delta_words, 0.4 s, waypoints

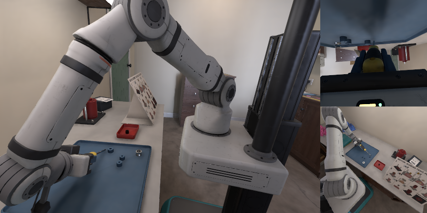R -216 319 397, 6 50 86, -100 0 7, 32. Base. Camera 1164, 2 31 95, 100 -6 0

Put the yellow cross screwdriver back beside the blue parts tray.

R down 10 near 4 tipaway 0 close 1 B500500500
